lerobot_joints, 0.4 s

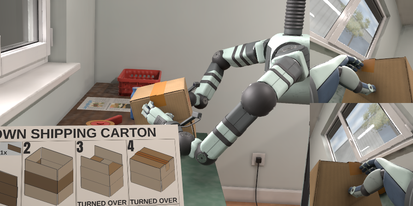R joints 75 44 51 96 -63 -12 -33, 499 -54 928, -2 100 1, 90 1 44, 57, tips 11 5 104, 17 74 106, 3 75 105, -11 76 102. L joints 67 67 59 91 -65 -31 -23, 482 237 929, 7 -100 1, -90 -7 -44, 60, tips 13 -2 104, 18 -73 105, 3 -75 105, -10 -76 102. Torso joints 672. Base. Camera 313 1687 1274, 13 -97 -22, -99 -14 4
{"right_j1.pos": 74.6, "right_j2.pos": 44.4, "right_j3.pos": 50.6, "right_j4.pos": 95.5, "right_j5.pos": -63.0, "right_j6.pos": -12.1, "right_j7.pos": -33.5, "right_grip.pos": 71, "right_thumb_x.pos": 10.9, "right_thumb_y.pos": 4.7, "right_thumb_z.pos": 104.3, "right_index_x.pos": 17.4, "right_index_y.pos": 74.3, "right_index_z.pos": 105.6, "right_middle_x.pos": 3.1, "right_middle_y.pos": 74.5, "right_middle_z.pos": 105.2, "right_ring_x.pos": -10.6, "right_ring_y.pos": 75.9, "right_ring_z.pos": 102.1, "left_j1.pos": 67.5, "left_j2.pos": 66.9, "left_j3.pos": 58.8, "left_j4.pos": 90.5, "left_j5.pos": -64.9, "left_j6.pos": -31.1, "left_j7.pos": -22.6, "left_grip.pos": 75, "left_thumb_x.pos": 12.5, "left_thumb_y.pos": -1.6, "left_thumb_z.pos": 104.4, "left_index_x.pos": 17.7, "left_index_y.pos": -73.5, "left_index_z.pos": 105.4, "left_middle_x.pos": 3.1, "left_middle_y.pos": -75.0, "left_middle_z.pos": 105.0, "left_ring_x.pos": -10.5, "left_ring_y.pos": -76.2, "left_ring_z.pos": 102.5, "t1.pos": 672.1, "forward.pos": 0.0, "left.pos": 0.0, "turn_left.pos": 0.0}

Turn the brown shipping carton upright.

{"right_j1.pos": 84.2, "right_j2.pos": 49.2, "right_j3.pos": 48.1, "right_j4.pos": 113.0, "right_j5.pos": -48.5, "right_j6.pos": 3.7, "right_j7.pos": -24.9, "right_grip.pos": 81, "right_thumb_x.pos": 14.1, "right_thumb_y.pos": -2.1, "right_thumb_z.pos": 104.3, "right_index_x.pos": 17.3, "right_index_y.pos": 75.8, "right_index_z.pos": 105.5, "right_middle_x.pos": 3.0, "right_middle_y.pos": 76.4, "right_middle_z.pos": 105.7, "right_ring_x.pos": -10.5, "right_ring_y.pos": 76.1, "right_ring_z.pos": 102.1, "left_j1.pos": 82.5, "left_j2.pos": 78.5, "left_j3.pos": 54.9, "left_j4.pos": 105.0, "left_j5.pos": -39.4, "left_j6.pos": -27.0, "left_j7.pos": -16.1, "left_grip.pos": 74, "left_thumb_x.pos": 12.7, "left_thumb_y.pos": -3.4, "left_thumb_z.pos": 104.4, "left_index_x.pos": 17.7, "left_index_y.pos": -75.6, "left_index_z.pos": 105.4, "left_middle_x.pos": 3.1, "left_middle_y.pos": -75.2, "left_middle_z.pos": 105.1, "left_ring_x.pos": -10.5, "left_ring_y.pos": -76.4, "left_ring_z.pos": 102.5, "t1.pos": 672.1, "forward.pos": 0.1, "left.pos": 0.1, "turn_left.pos": 0.0}
